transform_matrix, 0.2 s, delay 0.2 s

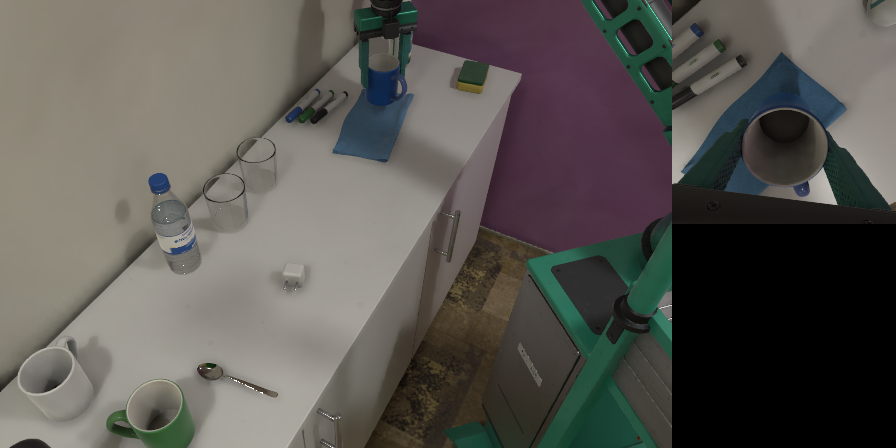R 906 286 90, 0 0 -100, 2 -100 0, 78. Camera -187 681 850, 66 -16 -74, -26 -96 -2
matrix: 1.000 0.015 -0.003 0.906 0.015 -1.000 -0.002 0.286 -0.003 0.002 -1.000 0.090; gripper: 0.078

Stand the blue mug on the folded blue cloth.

matrix: 1.000 0.017 0.001 0.905 0.017 -1.000 -0.004 0.288 0.001 0.004 -1.000 0.084; gripper: 0.066
